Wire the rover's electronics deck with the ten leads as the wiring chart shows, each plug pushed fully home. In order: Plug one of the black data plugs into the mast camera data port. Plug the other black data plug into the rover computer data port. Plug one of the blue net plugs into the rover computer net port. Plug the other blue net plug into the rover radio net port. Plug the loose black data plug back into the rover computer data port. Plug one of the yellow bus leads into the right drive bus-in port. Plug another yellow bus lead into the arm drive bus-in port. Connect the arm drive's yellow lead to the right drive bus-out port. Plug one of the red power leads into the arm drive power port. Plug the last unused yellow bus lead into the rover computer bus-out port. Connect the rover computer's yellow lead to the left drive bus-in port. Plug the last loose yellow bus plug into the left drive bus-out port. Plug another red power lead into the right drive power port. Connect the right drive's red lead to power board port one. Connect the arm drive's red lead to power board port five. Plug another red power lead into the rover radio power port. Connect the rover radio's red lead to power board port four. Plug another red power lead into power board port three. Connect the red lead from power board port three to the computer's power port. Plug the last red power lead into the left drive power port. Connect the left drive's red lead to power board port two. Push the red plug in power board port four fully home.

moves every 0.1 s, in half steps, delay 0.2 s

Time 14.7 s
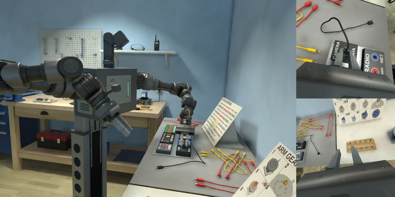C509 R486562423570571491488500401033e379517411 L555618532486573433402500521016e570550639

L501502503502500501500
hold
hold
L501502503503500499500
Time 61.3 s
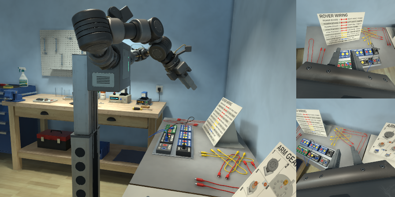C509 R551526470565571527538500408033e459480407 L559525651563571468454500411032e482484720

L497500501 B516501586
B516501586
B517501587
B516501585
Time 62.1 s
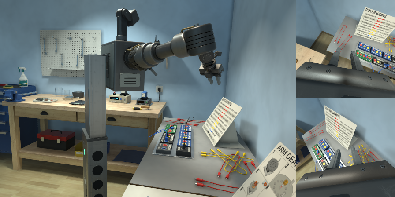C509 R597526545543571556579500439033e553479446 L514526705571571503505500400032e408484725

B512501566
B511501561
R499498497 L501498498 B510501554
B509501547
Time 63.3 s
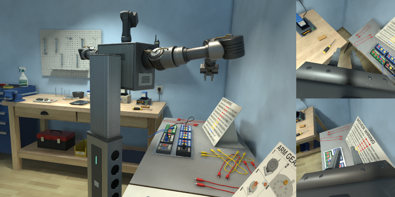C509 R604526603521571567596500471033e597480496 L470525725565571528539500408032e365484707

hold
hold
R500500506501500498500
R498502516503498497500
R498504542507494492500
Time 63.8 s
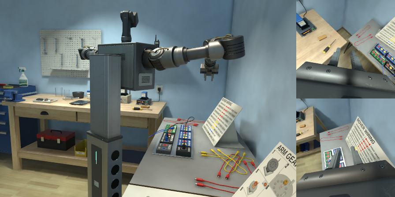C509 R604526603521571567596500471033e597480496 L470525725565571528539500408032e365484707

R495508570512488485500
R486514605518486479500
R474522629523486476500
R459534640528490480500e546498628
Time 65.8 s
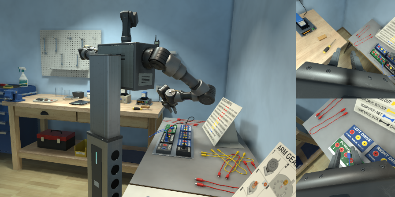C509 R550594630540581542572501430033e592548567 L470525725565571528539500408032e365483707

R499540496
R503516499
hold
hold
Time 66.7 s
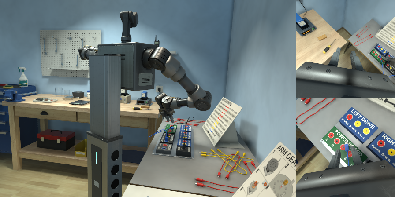C509 R547608627538585537570500428033e587555565 L470525725565571528539500408032e365484707

R514538513512514485500
R512548508508510488500
R507550505506506494500
R506544502
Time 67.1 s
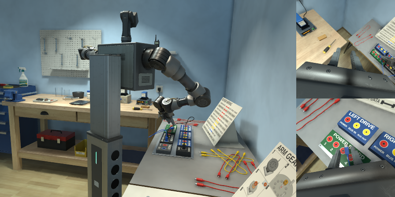C509 R549614629549578539563499422033e587551574 L470526725565571528539500408032e365484707

R503534499
R501522498500502500500
hold
R500504500500500500500
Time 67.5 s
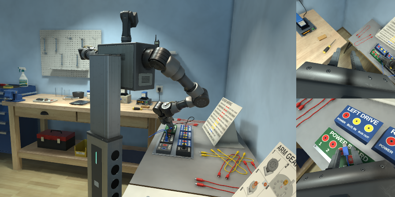C509 R550621630550577539562500421033e585552575 L470525724565571528539500408032e365484707

hold
hold
R500504500500500500467
hold
hold
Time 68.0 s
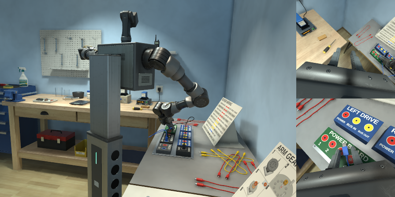C509 R550621630551577540562500421033e585552575 L470525725565571528539500408032e365484707

hold
hold
hold
hold
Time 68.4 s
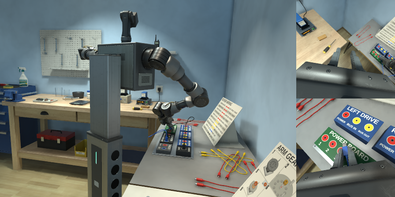C509 R550621630551576540561500421015e585552576 L470525725565571528539500408032e365484707

R503494499
R503482499
R503452499499500502500e515482501
R503424499e522470503
R499422497504506508500e523472495
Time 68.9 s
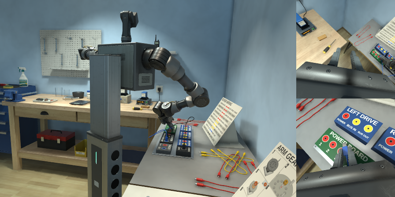C509 R550619630551577539562500421015e586552575 L470526725565571528539500408032e365484707

R493446495511512517500e519484483
R489472490522522533500e518494462
R488484487533532550500e522500438
R489482490545542565500e526502414
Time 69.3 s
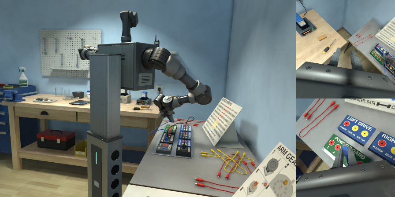C509 R549607629547579540557508419015e589547574 L470526725565571528539500408032e365483707

R491474497554546570500e525498405
R495472502552540563500e518498405
R500472506546530550500e501516394
R502476507537522538500e494518407
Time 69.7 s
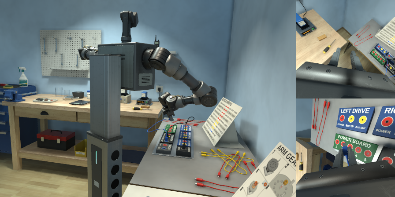C509 R547603628526580554522550416015e594548560 L470525724565571528539500408032e365484707

R504476506537518534500e495510424
R502472501545520541500
R499466491559522557500
R488468462567522570500
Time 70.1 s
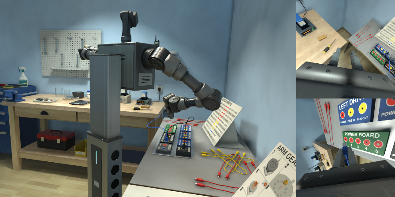C509 R547598629515569571493572431015e594549543 L470525725565571528539500408032e365484707

R469478426566520578500
R449494391551518577500
R437506372534518571500
R436514363517520565500
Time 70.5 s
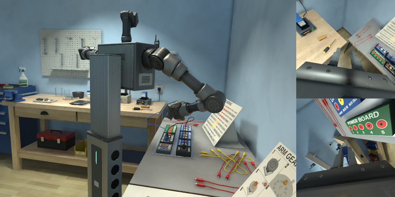C509 R543593617501536593444577470015e589549517 L470525725565571528539500408032e365484707

R438518357504522561500e451500411
R445516354495526557500e453490416
R453516350488530553500
R462512349482532551500e448468408
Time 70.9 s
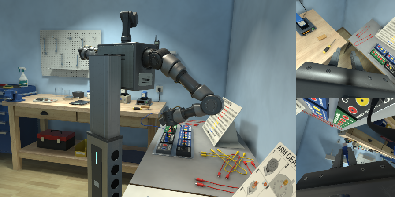C509 R533595594500530595417553483015e582549503 L470526725565571528539500408032e365484707

R463508345477534549500e444454400
R464502348472536545500e443442402
R466500355469538540500e441438409
R470514373470534532500e445446426
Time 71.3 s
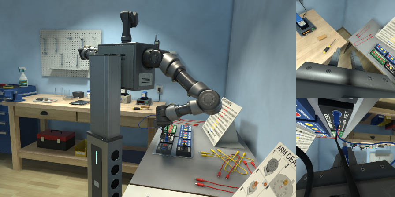C509 R525597565508544590402521499015e573544485 L470526725565571528539500408032e365484707

R476536392472528524500e453464447
R485560423480520516500e460490469
R492578457488512509500e468516489
R502576482494504504500
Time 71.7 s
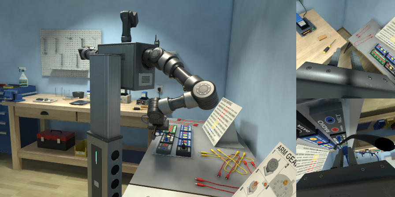C509 R520602541515562577402501518015e561533470 L470525725565571528539500408032e365483707

R513558494
R528532493
R539514490
R537502490
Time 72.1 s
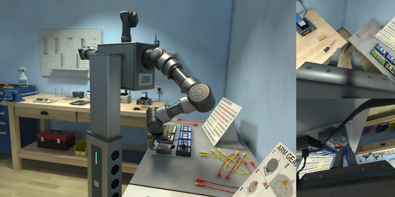C509 R521613538515564575402500520015e559537470 L470525725565571528539500408032e365484707

R528500493
R515498495
hold
hold
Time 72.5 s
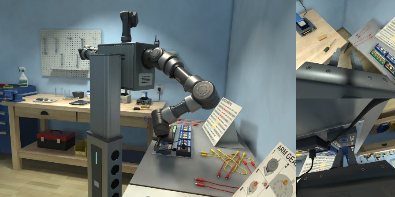C509 R528614536515565575402500520015e564533471 L470525725565571528539500408032e365484707

hold
hold
hold
hold
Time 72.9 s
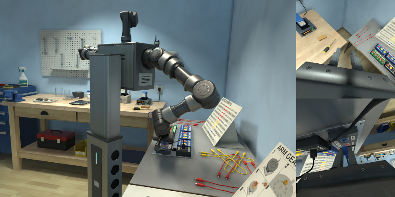C509 R528614536515565575402500520015e564533471 L470525725565571528539500408032e365484707

hold
R497502501
R494502500500502500500
R494504500
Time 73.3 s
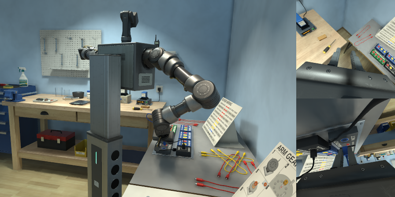C509 R528614536515565575402500520015e564533471 L470525725565571528539500408032e365484707

R496504499
R498508499
R499510502
R499512502
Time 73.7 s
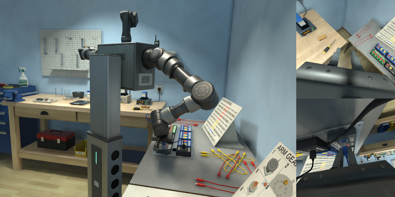C509 R527615536516565575402500521015e563534471 L470525725565571528539500408032e365484707

R500512500
R498512499
R496514499
R496514499
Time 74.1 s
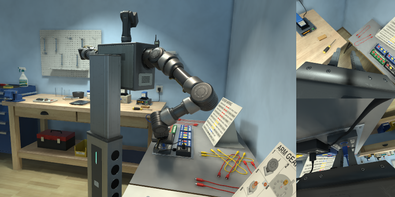C509 R527617536516564575402500521015e562535471 L470525725565571528539500408032e365484707

R496516499
R496516499
R496520501
R496522501
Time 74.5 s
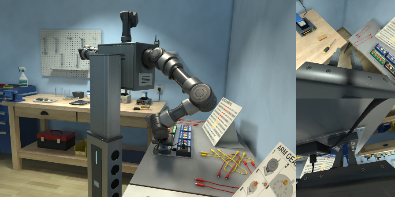C509 R527619536517564575402501521015e561537471 L470526725565571528539500408032e365484707

R500500500500500500500
R498500499497500501500
hold
hold
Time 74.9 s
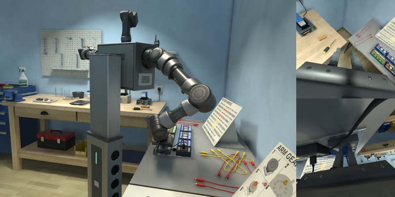C509 R527620536517563575402501521015e560537471 L470526725565571528539500408032e365484707

hold
hold
R498500499500500500515
R496500501499498502500
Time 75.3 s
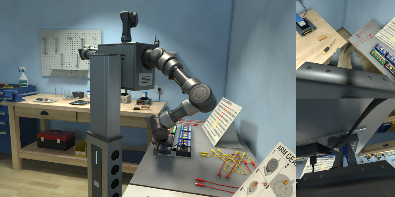C509 R527620536517564575402501522015e561537471 L470525725565571528539500408032e365484707

hold
hold
hold
R500492494
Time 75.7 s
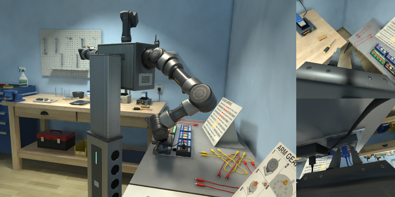C509 R526620536516564575402500521030e561537471 L470525725565571528539500408032e365484707

R496478482
R492466468
R491458459
R492458455
R492458451e498460480
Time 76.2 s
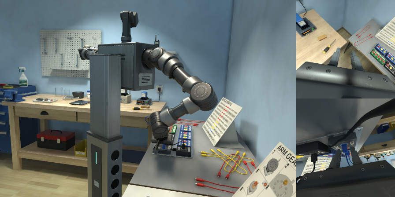C509 R526616533516564575402500521030e561534470 L470525725565571528539500408032e365484707

R491464452e494466481
R492470455
R493480470
R495490483
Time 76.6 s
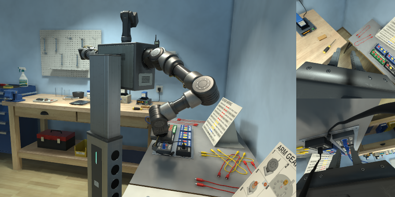C509 R524609525515565575402500520030e562527467 L470526725565571528539500408032e365484707

hold
hold
hold
R507484511506500500500
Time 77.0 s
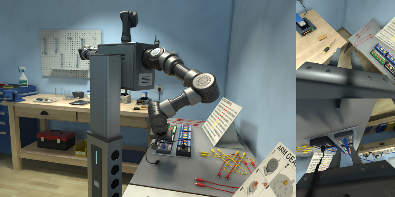C509 R523606520516564575402500521030e561525466 L470525725565571528539500408032e365484707

R515468522516496497500
R523450531537490496500
R525442536559484495500e503494499
R522440533572480495500e484504492
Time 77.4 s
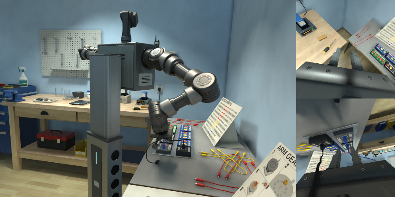C509 R525603522515561578402499520030e563524466 L470525725565571528539500408032e365484707

R519442530574478494500e472516490
R517438529575478492500e460526488
R518436527572478493500e453530488
R519442524553484495500e467516491
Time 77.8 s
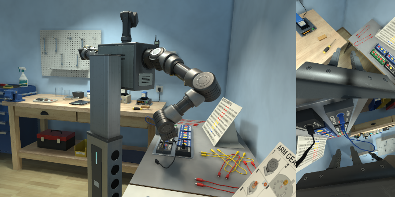C509 R529591529505518598400497505030e559526465 L470525725565571528539500408032e365484707

R521456520531490496500e491502497
R514472513513496498500
hold
hold
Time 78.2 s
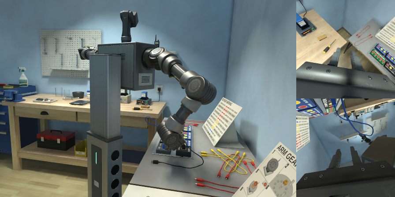C509 R533582533495488599400500495030e556527464 L470525725565571528539500408032e365483707

hold
hold
hold
R500496500496500499505
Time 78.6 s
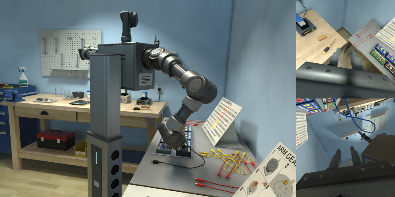C509 R533580534495486599400500495030e556527464 L470525725565571528539500408032e365484707

R501490498493498495500
R495482490478492484500
R486480480461484473500
R475484462442470461500
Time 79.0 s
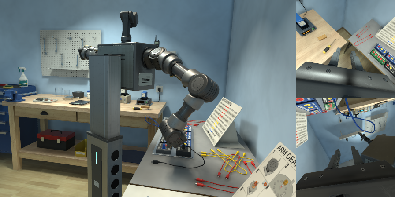C509 R533579534494489599400502494035e558525464 L470525725565571528539500408032e365484707

R463492447432456451500
R457498430429438448500
R451506421432422453500e601370599
R449518415440410466500e574386592
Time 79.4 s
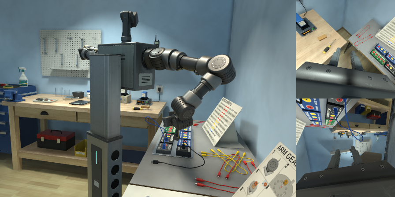C509 R527577525473537589410523463035e584499477 L470525725565571528539500408032e365484707

R449530415448404478500e548412574
R448550418458404492500
R456568427467406503500
R473592444475422510500
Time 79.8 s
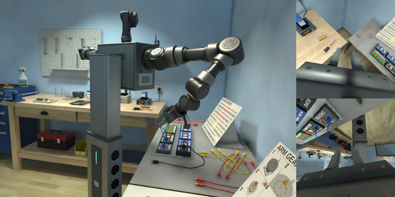C509 R519581511445567550446517418035e594485490 L470526725565571528539500408032e365484707

R490612463483442511500
R502620484489468507500
R504612495494484504500
R504584501
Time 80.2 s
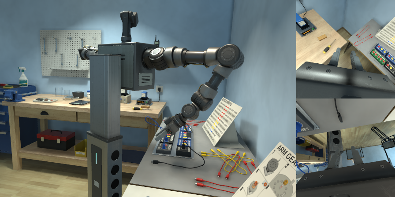C509 R513598501427567510489502401035e593492487 L470526725565571528539500408032e365484707

R501552503
R501524503
R499510502
hold
